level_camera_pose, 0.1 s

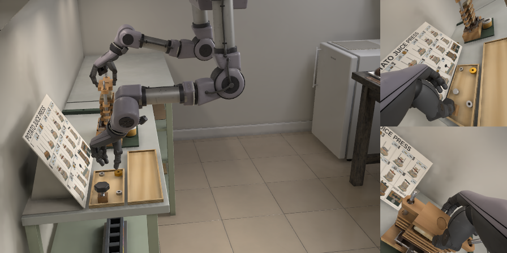R -364 504 1748, 1 100 0, -99 1 -13, 52, tips 15 12 124, 23 79 125, 5 79 126, -12 43 56, -28 40 51. L -268 625 1246, 0 100 0, 80 0 -59, 36, tips 15 -21 124, 23 -72 125, 5 -72 125, -11 -40 66, -27 -38 59. Base. Camera 757, -1 37 93, 100 2 0
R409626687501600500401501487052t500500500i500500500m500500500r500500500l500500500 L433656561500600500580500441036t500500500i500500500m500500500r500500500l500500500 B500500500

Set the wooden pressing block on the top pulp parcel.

R409627687501600500401501487037t503530494i499484497m500485496 Lt500501500
